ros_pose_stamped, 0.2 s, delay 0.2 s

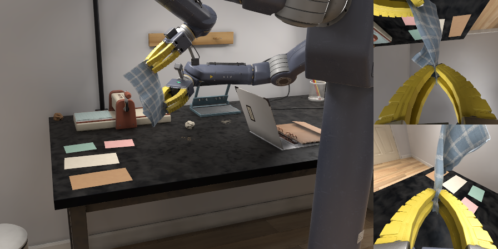R 574 202 905, -28 89 -36, 95 30 0, 1. L 568 264 1055, 28 73 -62, -93 36 0, 1. Camera -435 1034 1256, 70 -65 -30, -68 -73 0
right_pose: {position: {x: 0.5745, y: 0.2023, z: 0.9053}, orientation: {x: -0.488, y: -0.666, z: -0.333, w: 0.456}}
right_gripper: {position: 0.0009}
left_pose: {position: {x: 0.5683, y: 0.2639, z: 1.0550}, orientation: {x: -0.512, y: 0.741, z: 0.246, w: 0.358}}
left_gripper: {position: 0.0009}

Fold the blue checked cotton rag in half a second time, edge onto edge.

right_pose: {position: {x: 0.5746, y: 0.2021, z: 0.9054}, orientation: {x: -0.488, y: -0.666, z: -0.333, w: 0.456}}
right_gripper: {position: 0.0012}
left_pose: {position: {x: 0.5681, y: 0.2639, z: 1.0548}, orientation: {x: -0.512, y: 0.742, z: 0.245, w: 0.358}}
left_gripper: {position: 0.0007}
